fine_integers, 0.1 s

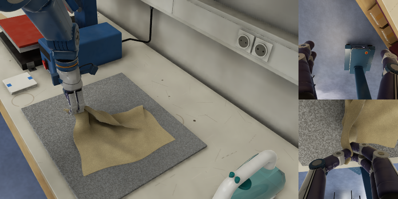R 521 -367 115, 0 0 -100, -76 -65 -1, 0, tips 0 -2 140, 12 10 146, -12 9 145. L 659 225 189, 0 0 -100, 0 -100 0, 126, tips 0 75 145, 12 -74 147, -12 -74 147. Camera -125 -659 698, 78 8 -62, 14 -99 5
52066,-36676,11494,-28506,13059,-40,0,0,-249,14044,1152,1002,14590,-1151,858,14515,65862,22511,18918,-31408,-10,60,12610,0,7515,14544,1151,-7409,14653,-1151,-7409,14653

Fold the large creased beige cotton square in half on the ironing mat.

50956,-37065,11556,-28515,13155,20,52,0,1830,12725,1152,-1387,13344,-1152,-1272,13359,65904,22541,18900,-31411,-10,32,12610,0,7515,14544,1152,-7409,14653,-1151,-7409,14653
